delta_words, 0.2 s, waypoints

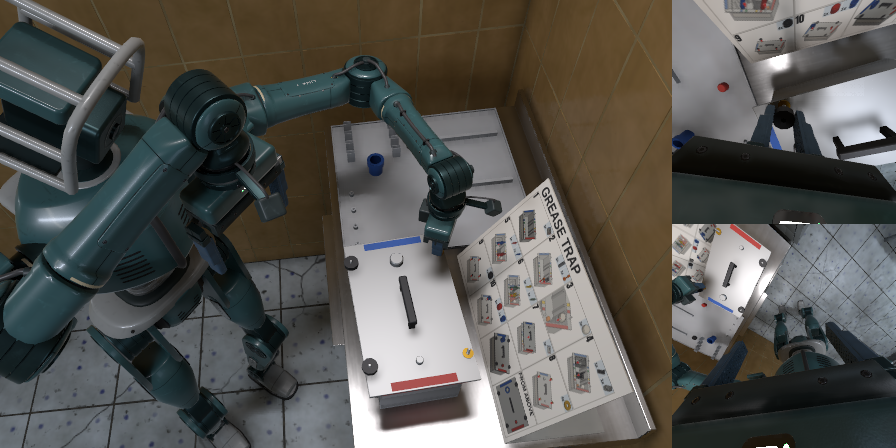R -152 581 392, 0 100 0, -59 0 -80, 110. L 140 963 600, 0 100 0, -37 0 -93, 27. Base. Camera 1144, -6 83 56, 100 7 0

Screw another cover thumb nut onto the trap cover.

R down 1 L right 12 up 8 near 6 close 27 B500500500
